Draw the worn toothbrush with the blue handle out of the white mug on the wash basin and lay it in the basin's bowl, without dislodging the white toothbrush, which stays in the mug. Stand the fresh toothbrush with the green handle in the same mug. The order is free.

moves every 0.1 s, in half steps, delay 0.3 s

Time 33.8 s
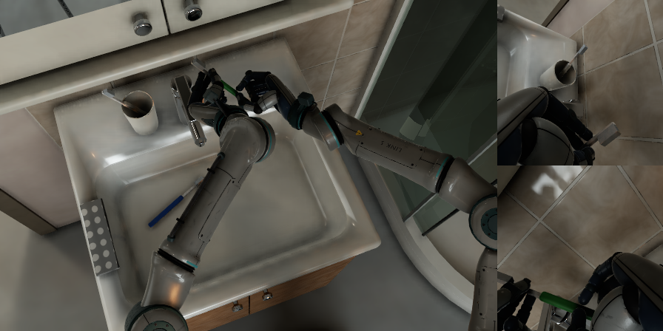C569 R491730378401516495498518598000t518537604i519557603m507533575r492529569l483530561e603700303 L478716380506518598575434508004t515461622i524441622m507443623r492469578l481468570e462707259

Lt501491497i499501500m500505499r500500498l501500500
Ri501497499 Lt501486495i499504499m499507497r500501496l502500497
Rt500501500i500499500l500500501 Lt501484494i498507498m499508497l502501496
Rt500499500i500501500r500500501l499500500 Lm499508496r500501496
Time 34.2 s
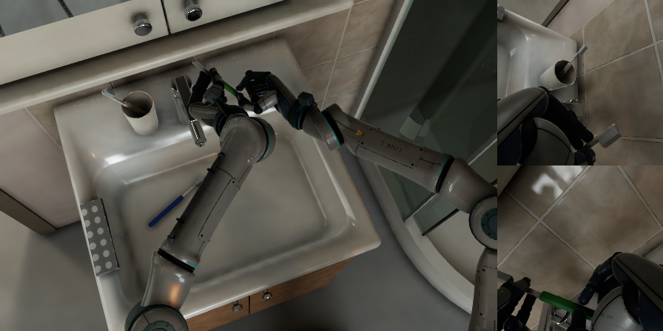C569 R491730378401516495498518598000t518537604i519557603m507533575r492529569l483530561e603700303 L478716380506518598575434508004t515463622i524445621m507442623r492469578l481468570e462707259

Rt500496500i499503500r500500501l501500500 Lr500501496l502501496
Rt500494501i499505501r500500499l501500500 Lr500501496l501501496
Rt500492500i498509502m500501505r500501503l500501502 Lr500501496
Rm500502508r499501506l500500503 Lr500501496l501501496
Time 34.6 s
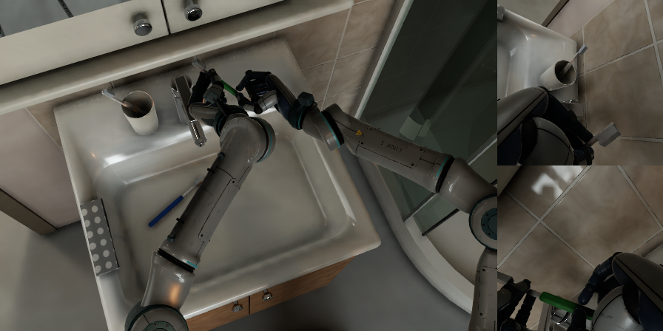C569 R491730378401516495498518598000t518537604i519557604m507533575r492529569l483530561e603700303 L478716380506518598575434508000t515460622i523445621m506444623r492470575l483469566e462707259

Rr499501507l499501508 Lr500501496l501500497
Rm500502507r499501505l500501507
Rm500501503r500501503l500502506 Lr500501496l500499498
R504500501t499496500i499505500m500501503l500501502
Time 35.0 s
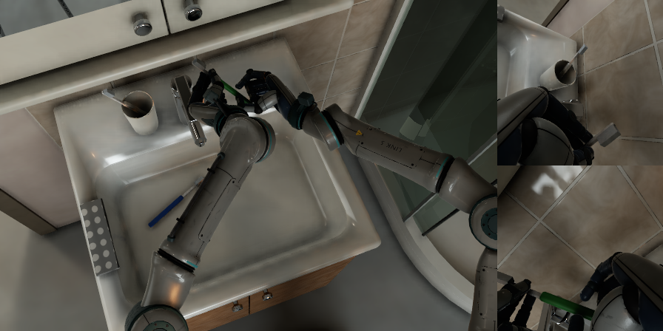C569 R491730378401516495498518598005t518529604i518565605m507534579r492530572l482531562e603700303 L478716380506518598575434508000t515460622i523445621m506445623r492471571l483470562e462707259

R522496500r500500501l500501502 Lr500500496l500499498
R547494499t499495500i499505499 L499498496
R568490495t500495501i500505500 L487486483499500506500
R578488489t500495502i500505500 L474474466498502512500m499508496r500500497
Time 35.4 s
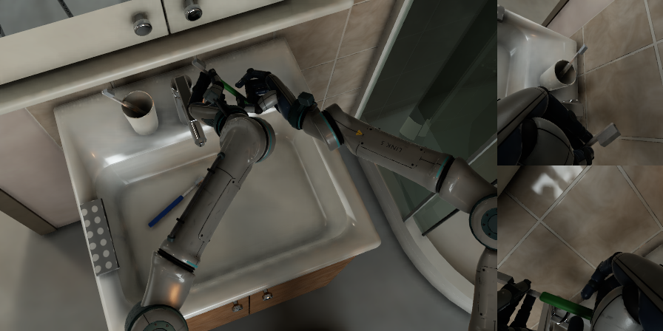C569 R491730379401516495498518598009t517527604i517568606m507535585r491531578l482532569e603700303 L478716380506518598575434508000t515460622i523445621m506445623r492472567l483470559e462707259

R581488483 L464470446498504520500
R584490478t499497501i499503500 L458472433496506530500e452486442
R587492474e595532474 L459476431497506536500
R589490471i499502500e594538468 L459484439498506540500
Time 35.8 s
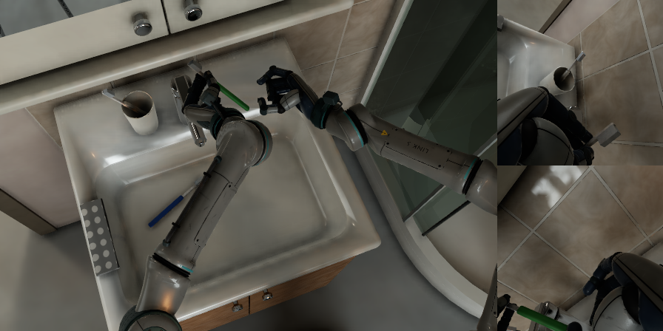C569 R504728378401516495498518598019t517521605i517575605m507536586r491531578l482532570e616701301 L475713376506519598578438508000t515460622i523445621m506445623r492472565l483469557e459705256

R589488471e591546463 L458488455502504543500
R591486473t500498501i500502501e585554460 L454494473506502544500
R586488476e573554459 L456500497508502542500
R584492478t500498501e563552457 L456506518512502543500
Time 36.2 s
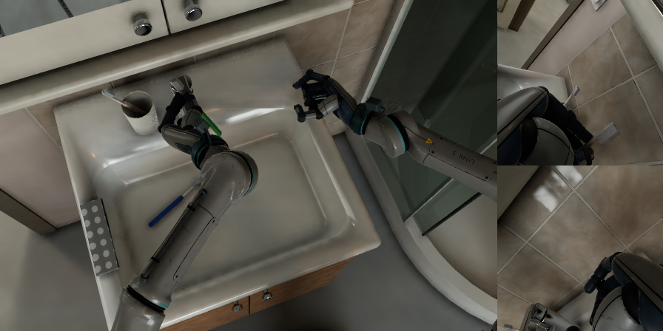C569 R523726373401516496499518598023t516518606i516578605m507536586r491531578l482532570e636707295 L466708362505522597591460505000t515460622i523445621m505445622r492472564l483469557e449702243

R569494481e548542463 L458512539517500540500
R545496487t500499500 L463516554521498537500
R522500492 L463524566522498535500
R506500499 L461530572519500530500
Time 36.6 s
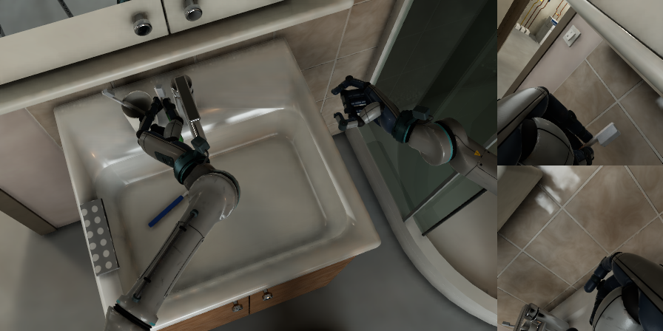C569 R542723368401516496499518598026t516517607i516579606m507536586r491531579l482532570e652717286 L456708360500517598600492502000t515460622i523445621m505445622r492472564l483469557e445703237

L467532563513500519500
L477526542507500507500
L488514520
L497504505
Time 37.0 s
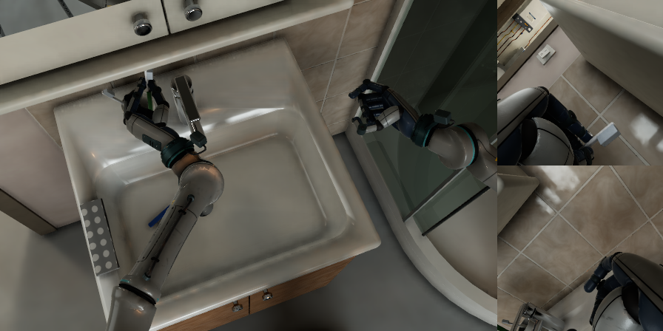C569 R549723366401516495498518598027t516516607i516580606m507536586r491531579l482532570e657721283 L449711372496504600599515503000t515460622i523445621m505445622r492472564l483469557e448709247

R500500498
hold
L500504502
L497520505497498504500
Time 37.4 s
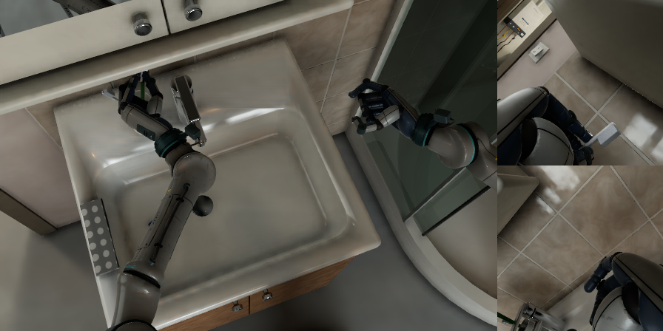C569 R549723366401516495498518598027t516516607i516580606m507536586r491531579l482532570e657721283 L444715380497500600598521503000t515460622i523445621m505445622r492472564l483469557e451712251

L495540507495498505500
L495554507495500503500
L493558505498500502500
L489564502t500486494r499499498
